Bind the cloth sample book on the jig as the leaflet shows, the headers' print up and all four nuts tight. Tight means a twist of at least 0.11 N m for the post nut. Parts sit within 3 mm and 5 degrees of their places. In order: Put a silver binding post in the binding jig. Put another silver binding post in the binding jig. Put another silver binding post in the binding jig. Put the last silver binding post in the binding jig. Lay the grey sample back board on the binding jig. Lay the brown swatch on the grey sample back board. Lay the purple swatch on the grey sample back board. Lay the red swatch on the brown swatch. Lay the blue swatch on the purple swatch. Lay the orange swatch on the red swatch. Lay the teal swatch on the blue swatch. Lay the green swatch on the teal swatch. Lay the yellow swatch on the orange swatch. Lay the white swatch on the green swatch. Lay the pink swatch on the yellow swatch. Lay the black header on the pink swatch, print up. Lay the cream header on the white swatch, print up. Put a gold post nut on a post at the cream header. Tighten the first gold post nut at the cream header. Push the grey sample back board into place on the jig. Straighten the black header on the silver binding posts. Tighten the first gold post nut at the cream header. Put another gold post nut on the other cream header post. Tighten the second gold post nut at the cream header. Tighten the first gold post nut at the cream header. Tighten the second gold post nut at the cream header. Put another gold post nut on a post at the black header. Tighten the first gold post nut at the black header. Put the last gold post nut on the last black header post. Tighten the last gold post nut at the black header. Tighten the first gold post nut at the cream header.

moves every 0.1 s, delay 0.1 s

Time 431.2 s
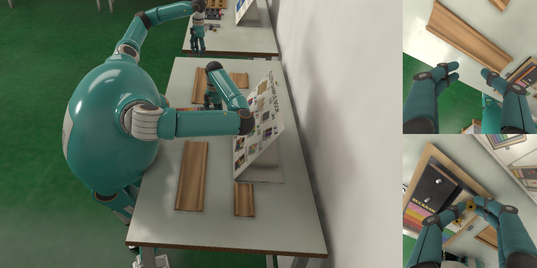C540 R510727550500600499562499421015t500483646i512515646m488516646e533681480 L493694643500600500545500411040t500529645i512472646m488472646e425660657

Rt500497500i500501500m500501500
Ri500501500m500501500
Ri500502501
Rt500499500
R500499500i500502501
Rm500501500
hold
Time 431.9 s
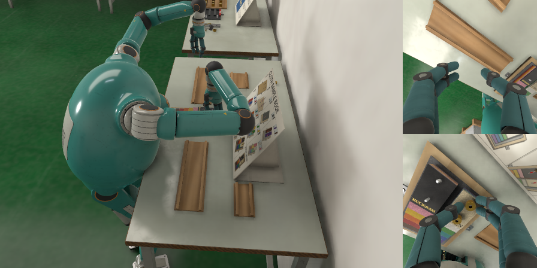C540 R510727550500600499562499421022t500480646i512519647m488519646e533681480 L493694643500600500545500411040t500529645i512472646m488472646e425660657

hold
R500500500500489500500
R499499500500477500500
R499499499500464500500
R499499499500455500500
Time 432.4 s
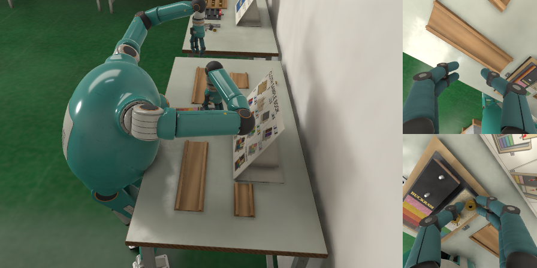C540 R510726550500600499574499433022t500480646i512519647m488520646e533680480 L493694643500600500545500411040t500529645i512472646m488472646e425660657

R500499499500451500500
R500499499500449500500
R500499499499449500500
R501499500499450500500e501493499
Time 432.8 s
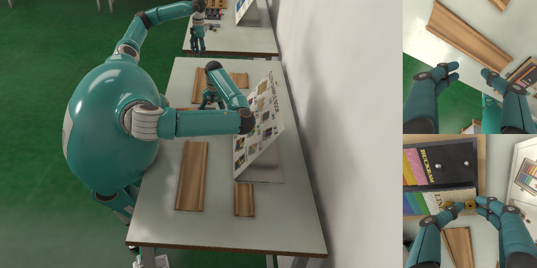C540 R510726550501600500600499499022t500480646i512519647m488520646e533679480 L493694643500600500545500411040t500529645i512472646m488472646e425660657

R501499500500450500500
R501499499500449500500
R500500499500450500500
R500500499500450501500
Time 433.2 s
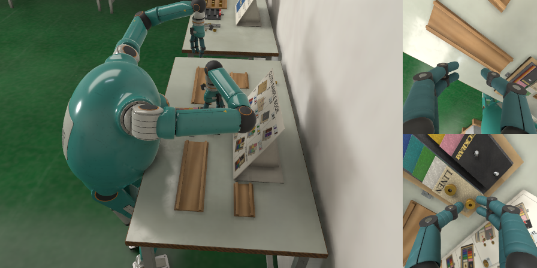C540 R510726549501600500572499569022t500480646i512519647m488520646e533677479 L493694643500600500545500411040t500529645i512472646m488472646e425660657

R500501500500449500500
R501501501500449500500
R501500500500450500500
R500499500500450500500
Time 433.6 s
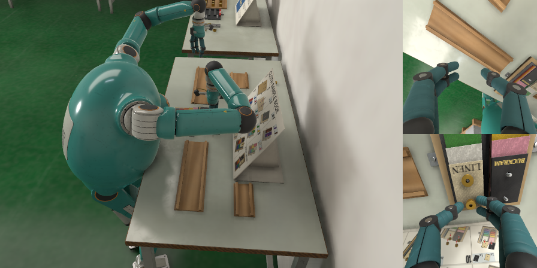C540 R511726549501600500504500600022t500480646i512519647m488520646e533677479 L493694643500600500545500411040t500529645i512472646m488472646e425660657

R500500500500450500500
R500500500500449500500e501495500
R501500500500449500500e501495500
R501500500500450500500e500497500
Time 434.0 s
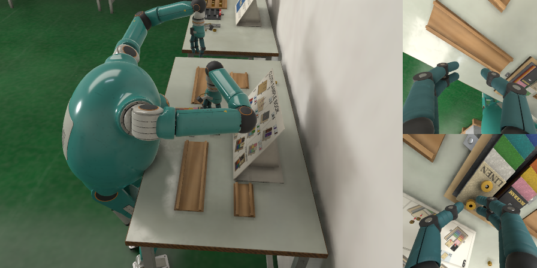C540 R511726549500600501433499575022t500480646i512519647m488520646e534676478 L493694643500600500545500411040t500529645i512472646m488472646e425660657

R501499501500450500500
R500500501500449500500
R499501501500449500500
R500500501500450500500
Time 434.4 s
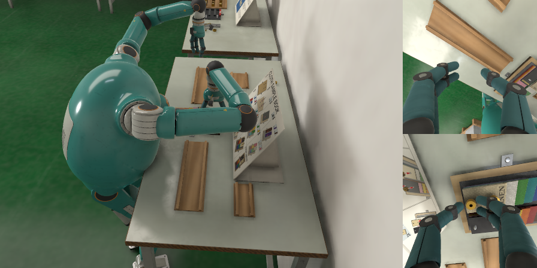C540 R511726550499600501400499507022t500480646i512519647m488520646e534675478 L493694643500600500545500411040t500529645i512472646m488472646e425660657

R500500501500450500500
R500501501500449500500
R500502500500449500500
R500501500500450500500
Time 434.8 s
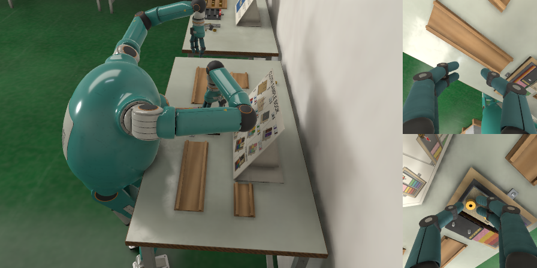C540 R511726550499600500423499436022t500480646i512519647m488520646e534675479 L493694643500600500545500411040t500529645i512472646m488472646e425660657

R500501501500450500500e500496501
R500501501500451500500
R499501501501460500500
R499501500501472500500
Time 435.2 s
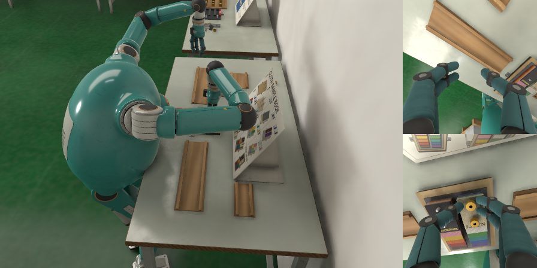C540 R511726550499600499488499401022t500480646i512519647m488520646e533674480 L493694643500600500545500411040t500529645i512472646m488472646e425660657

R500500500500485500500
hold
hold
Rt500505500i500496500m500497500
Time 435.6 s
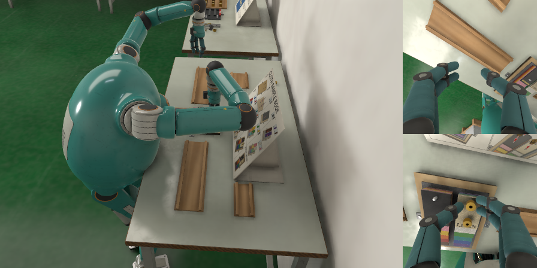C540 R510726550499600499515500401022t500480646i512519647m488520646e533675480 L493694643500600500545500411040t500529645i512472646m488472646e425660657

Rt500506500i500495500m500496500
Ri500495500m500496500
Rt500503500i500496500m500496500
Ri500499500m500499501
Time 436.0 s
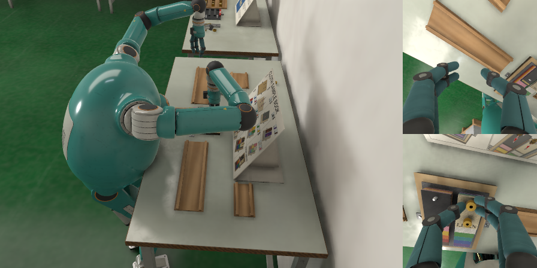C540 R510726550499600499515500401014t500484646i512515647m488517646e533675480 L493694643500600500545500411040t500529645i512472646m488472646e425660657

Rt500505498i500497499m500498499
Rt500509496i500494498m500495498
Rt500512495i500492497m500492497
hold
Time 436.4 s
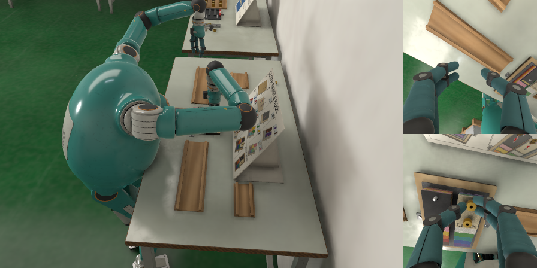C540 R510727550499600499515500401011t500486645i512513647m488516646e533675480 L493694643500600500545500411040t500529645i512472646m488472646e425660657

Rm500492497
R500500500500501500500m500491497
R500500500500510500500
R500500500500522500500
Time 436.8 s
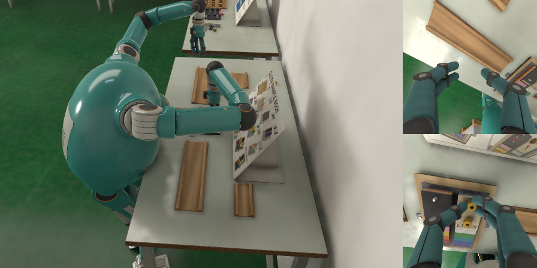C540 R511727550499600499512500401009t500487645i512512646m488516646e533675480 L493694643500600500545500411040t500529645i512472646m488472646e425660657

R500500499500535500500
R500500499500545500500
R500500499500550500500t500508497i500496499m500492497
R500500499500551500500t500507497i500497499m500493497e500498498
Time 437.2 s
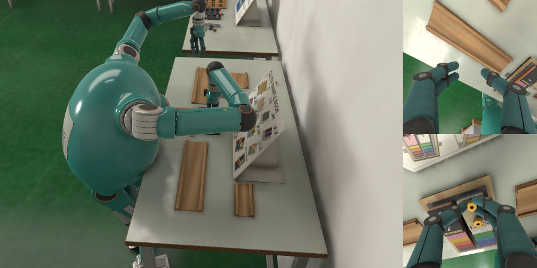C540 R511727550499600500457500410009t500487645i512512646m488516646e533676479 L493694643500600500545500411040t500529645i512472646m488472646e425660657

R500500499500551500500t500508497i500496499m500492497
R500500499500550500500t500509496i500495498m500491497
R500500499500550500500t500510496
R500499499500550500500
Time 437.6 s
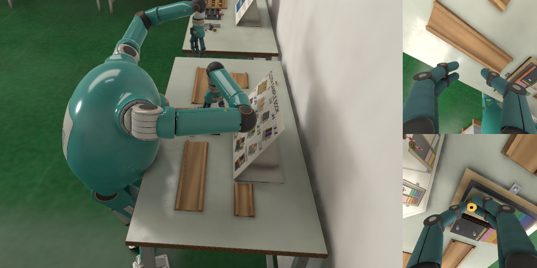C540 R511727550499600501406500466009t500487645i512511646m488515646e533676478 L493694643500600500545500411040t500529645i512472646m488472646e425660657

R500499499500551500500
R499499499500551500500
R499500499500550500500e501499499
R499500499500550500500
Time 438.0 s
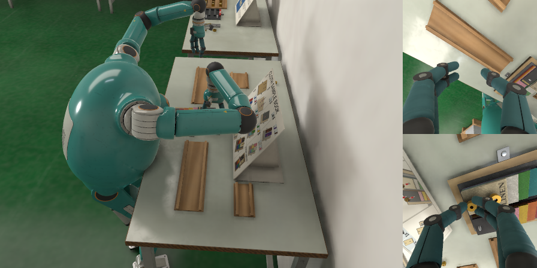C540 R511727549500600501409500541009t500487645i512511646m488516646e533677478 L493694643500600500545500411040t500529645i512472646m488472646e425660657

R499499499500551500500
R499500500500551500500
R499500500500551500500
R500500500500551500500
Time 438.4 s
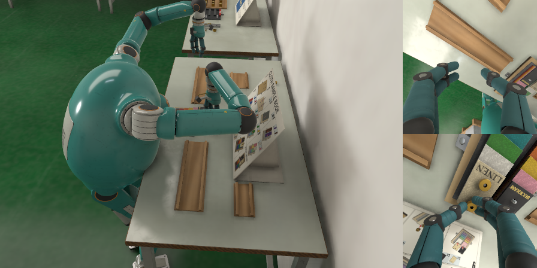C540 R510727549501600501462500593009t500487645i512511646m488516646e534677478 L493694643500600500545500411040t500529645i512472646m488472646e425660657

R499500500500550500500
R499499500500550500500
R499499501500551500500t500506497i500498499m500492497e500499502
R500500501500551500500t500506498e500499502
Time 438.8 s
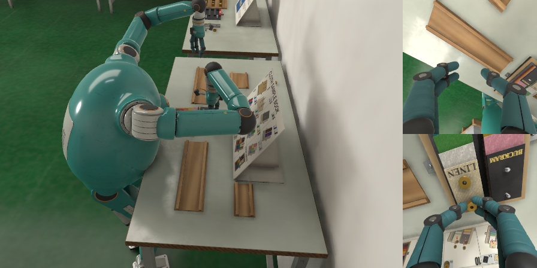C540 R510727549501600500537500593009t500487645i512511646m488516646e533679479 L493694643500600500545500411040t500529645i512472646m488472646e425660657

R500500501500550500500e499501501
R500499500500551500500t500508497i500496499m500491497
R500499500500551500500t500507497i500497499m500492497
R500500501500551500500
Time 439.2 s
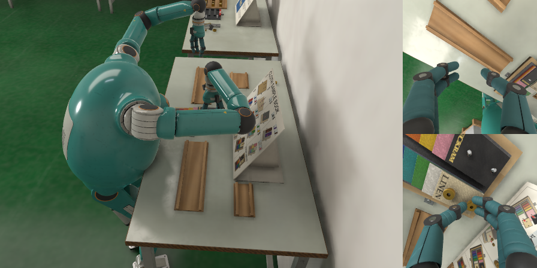C540 R510727549501600499592500540010t500487645i512512646m488515646e533679480 L493694643500600500545500411040t500529645i512472646m488472646e425660657

R500500501500550500500t500509497m500491497e500498501
R501499501500550500500t500510496i500496499e502487499
R501500500500551500500m500490496e502489499
R501500500500549500500e501497499
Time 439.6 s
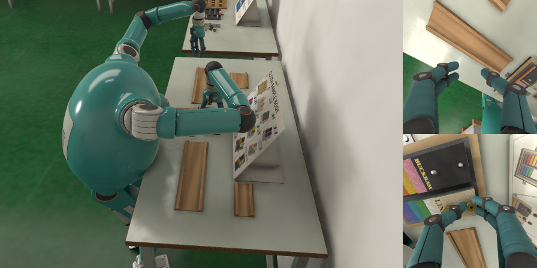C540 R510727550500600499594500465009t500487645i512511646m488516646e533677480 L493694643500600500545500411040t500529645i512472646m488472646e425660657

R501499500500540500500
R501500500500529500500
R500500500500515500500
hold
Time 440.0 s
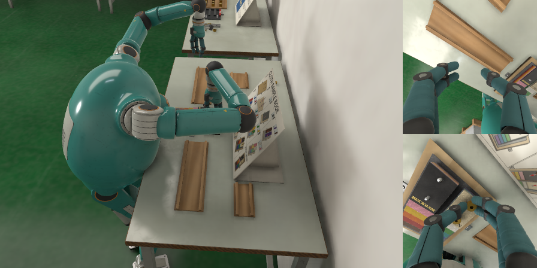C540 R510727550499600499563500422009t500487645i512511646m488515646e533677480 L493694643500600500545500411040t500529645i512472646m488472646e425660657

hold
R500500500500500500500t500507497i500497499m500492497
Rt500502499i500499500m500497499
Rt500499500i500501500m500501500
Rt500498500i500502500m500502500
